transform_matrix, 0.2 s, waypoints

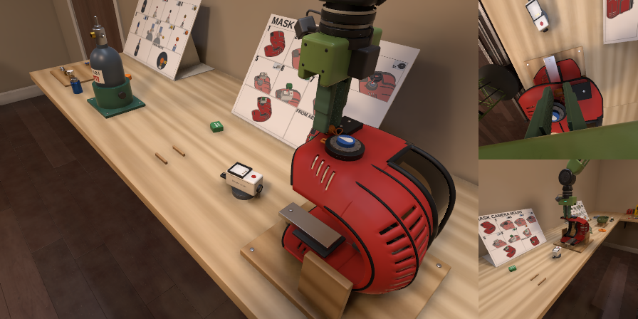R 816 -172 218, -1 0 -100, 91 -42 0, 19. Camera 382 -217 462, 74 32 -59, 40 -92 1
matrix: 0.419 0.908 -0.007 0.816 0.908 -0.419 -0.003 -0.172 -0.005 -0.005 -1.000 0.218; gripper: 0.019

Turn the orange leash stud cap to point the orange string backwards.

matrix: 0.419 0.908 -0.006 0.816 0.908 -0.419 -0.003 -0.172 -0.005 -0.005 -1.000 0.216; gripper: 0.020
